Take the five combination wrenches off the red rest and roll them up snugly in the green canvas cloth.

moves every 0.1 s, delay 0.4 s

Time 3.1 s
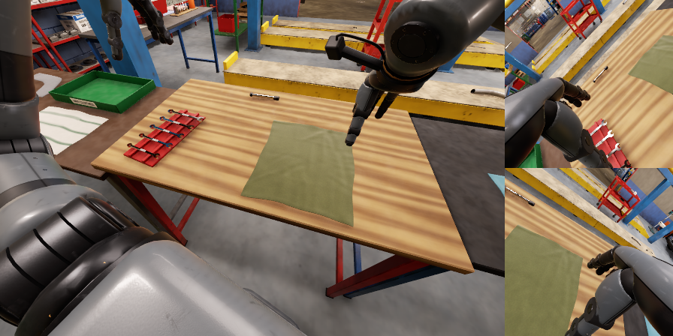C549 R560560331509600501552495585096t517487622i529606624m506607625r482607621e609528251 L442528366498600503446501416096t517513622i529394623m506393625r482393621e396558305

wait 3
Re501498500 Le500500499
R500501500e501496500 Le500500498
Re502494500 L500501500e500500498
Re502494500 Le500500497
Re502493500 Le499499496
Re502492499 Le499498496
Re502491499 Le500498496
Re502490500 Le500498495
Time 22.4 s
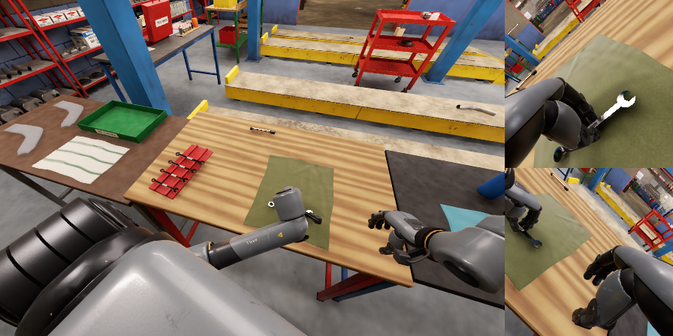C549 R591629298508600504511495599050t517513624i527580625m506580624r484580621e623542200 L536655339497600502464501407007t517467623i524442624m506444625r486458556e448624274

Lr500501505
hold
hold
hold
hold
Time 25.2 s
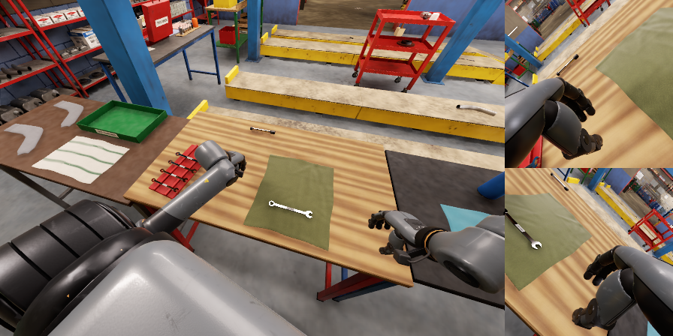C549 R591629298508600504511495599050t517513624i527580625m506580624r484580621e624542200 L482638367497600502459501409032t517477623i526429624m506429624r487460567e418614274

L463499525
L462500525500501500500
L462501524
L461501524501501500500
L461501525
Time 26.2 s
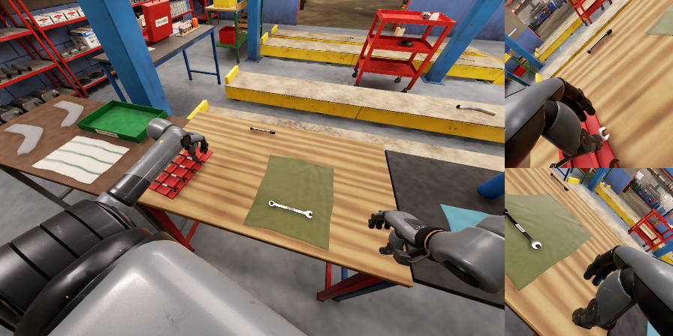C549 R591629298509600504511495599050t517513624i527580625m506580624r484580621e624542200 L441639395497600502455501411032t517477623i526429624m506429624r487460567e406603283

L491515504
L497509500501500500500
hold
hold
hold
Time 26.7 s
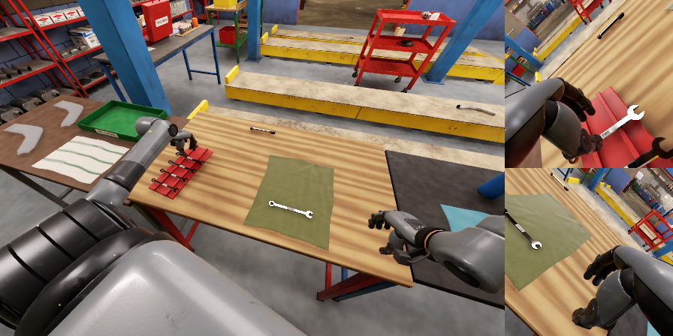C549 R591629298509600504511495599050t517513624i527580625m506580624r484580621e624542199 L426645404497600502453500412032t517477623i526429624m506429624r487460567e407599291

hold
L500502499
L500503499
L500504499
L500505499
L500505499
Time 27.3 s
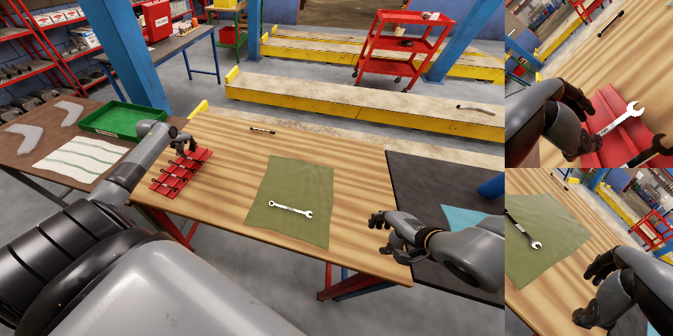C549 R591629298509600504511495599050t517513624i527580625m506580624r484580621e624542200 L426646404497600503453501412032t517477623i526429624m506429624r487460567e407600291

L500505499
L500505500
L500506499
L501506499
L500506499
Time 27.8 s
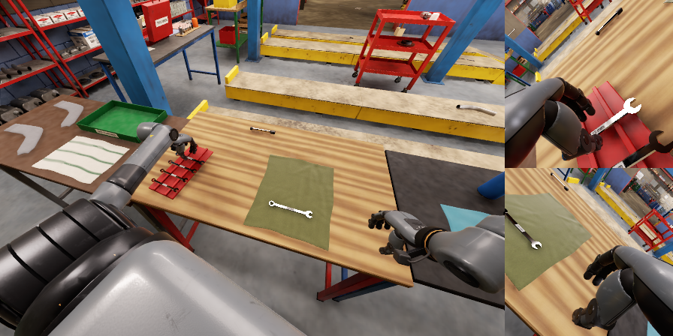C549 R591629298509600504511495599050t517513624i527580625m506580624r484580621e624542200 L426649404497600503453501412032t517477623i526429624m506429624r487460567e408600291

L500504500
L500503499
hold
hold
hold
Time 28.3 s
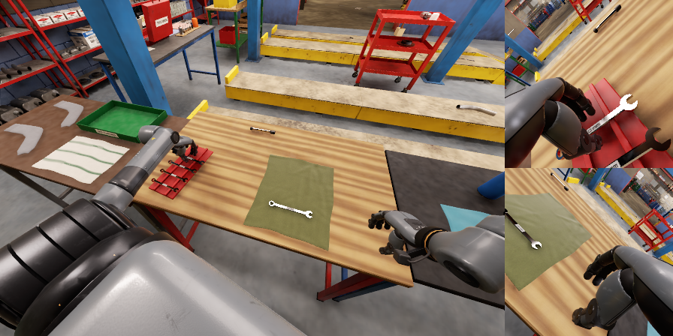C549 R591629298509600504511495599050t517513624i527580625m506580624r484580621e624542200 L426652404497600503453501412032t517477623i526429624m506429624r487460567e408601290

Lt500495500i500504500m500505500
hold
Li500504500m500505500
Lt500497500i500504500m500505500
Lt500497500i500504500m500505500
Li500504500m500505500
Lt500497500i500505500m500505500
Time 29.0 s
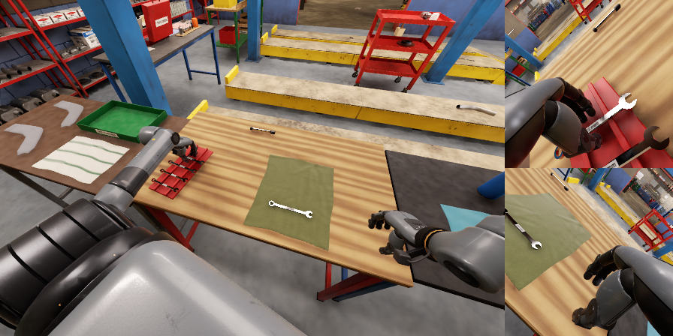C549 R591629298509600504511495599050t517513624i527580625m506580624r484580621e624542200 L426653403497600503453501412025t517474623i525432625m506432624r487460567e408601290

Lt500497500i500505500m500505500
Lt500496500i500505500m500505500
Lt500496500i500505500m500505500
Lt500501500i500505500m500500499
Lt500499500i500502500m500501500
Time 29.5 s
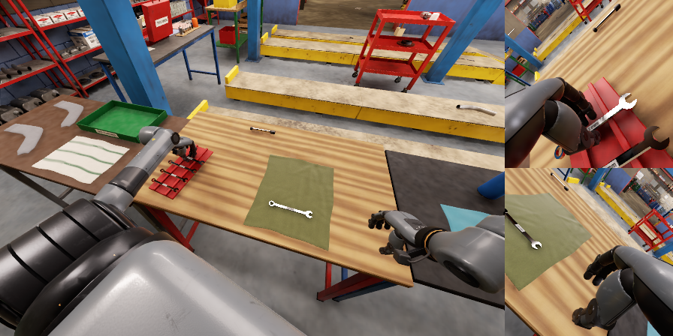C549 R591629298509600504511495599050t517513624i527580625m506580624r484580621e624542200 L426653403497600503453501412015t517470623i525438625m506440624r487460567e408601290

Lt500494499i500502499m500503499r500500499
Lt501488497i500503498m500505498r500500497
Lt501486496i500505498m500506497
Lr500500497
Li499506498m500507497r500500497
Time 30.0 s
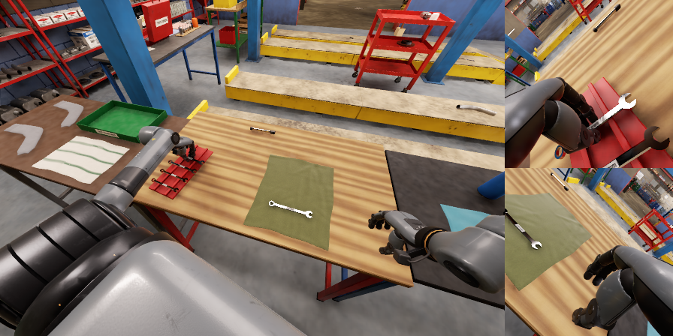C549 R591629298509600504511495599050t517513624i527580625m506580624r484580621e623542200 L426653403497600503453501412009t517469624i524443625m506443625r487460567e408601290

Lr500500497
Lr500500497
hold
Lr500499497
L500497500
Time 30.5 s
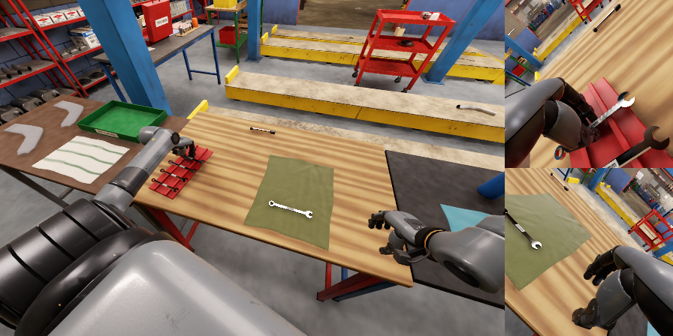C549 R591629298509600504511495599050t517513624i527580625m506580624r484580621e624542200 L426653403497600503453501412007t517467624i524443625m506444625r487460562e408601290

L500492501
L501484500r500499499
L503476499499500500500
L509473495
L520477487500499500500r500499499
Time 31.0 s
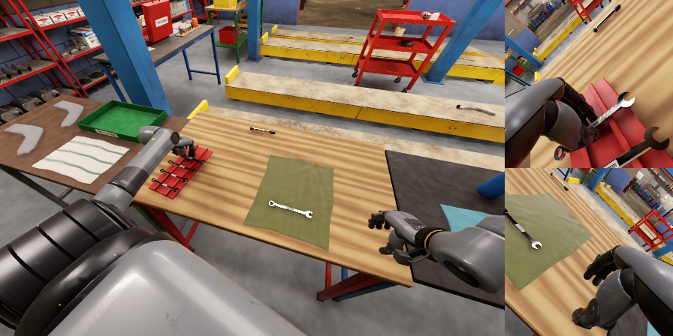C549 R591629298509600504511495599050t517513624i527580625m506580624r484580621e624542200 L426652403497600503453501412007t517467624i524443625m506445625r487459558e408601290

L528484481
L533491480500499500500
L535495480499499500500
L536497479499499500500
L536498479
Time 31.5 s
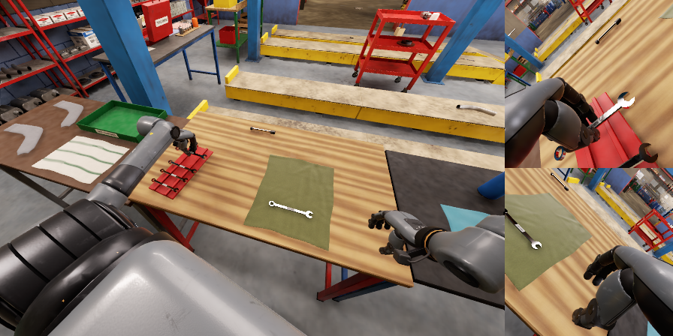C549 R591629298509600504511495599050t517513624i527580625m506580624r484580621e624542199 L432640400497600503454501411007t517467624i524443625m506445625r486458557e406600288

L535499480500499499500
L535500480
L534500480500499500500
L534500480500499500500
L534500479499499500500
